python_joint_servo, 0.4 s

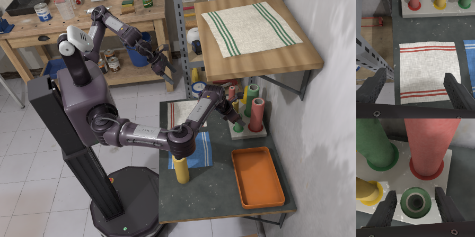R joints 93 45 -96 88 -62 -23 -47, 664 -237 90, 56 -5 -83, -9 -100 0, 56. L joints 126 49 -102 130 -65 0 -35, 463 84 224, 49 -28 -83, -50 -86 0, 85. Torso joints 643. Base. Camera 125 -1017 1114, 20 66 -72, 91 -40 -12
right.servo_j([1.618, 0.790, -1.671, 1.534, -1.079, -0.393, -0.820])
right.gripper.move(0.056)
left.servo_j([2.202, 0.856, -1.784, 2.274, -1.143, 0.004, -0.617])
left.gripper.move(0.085)
torso.move(0.643)
base.move(0.000, 0.000, 0.000)

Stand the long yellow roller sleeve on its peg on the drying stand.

right.servo_j([1.743, 0.860, -1.625, 1.662, -1.252, -0.340, -0.721])
left.servo_j([2.200, 0.856, -1.785, 2.275, -1.142, 0.002, -0.616])
